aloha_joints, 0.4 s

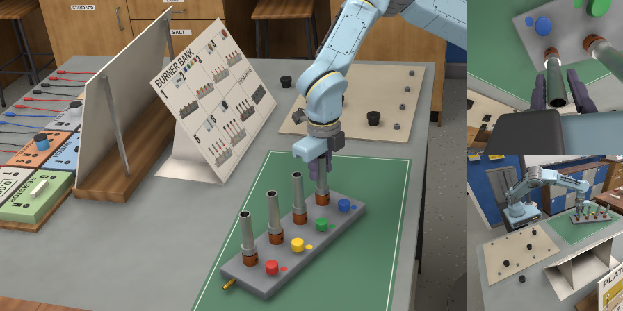R joints -10 55 58 85 -71 80 -97, 496 385 108, 0 0 -100, 50 87 0, 31. Torso joints 518. Base. Camera 257 1522 860, 31 -80 -52, -95 -30 -11
[-0.171, 0.953, 1.019, 1.479, -1.245, 1.405, -1.694, 0.44, 0.518, 0.000, 0.000, 0.000]

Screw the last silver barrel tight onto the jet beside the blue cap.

[-0.164, 0.974, 1.048, 1.458, -1.283, 1.440, -1.970, 0.44, 0.517, 0.000, 0.000, 0.000]
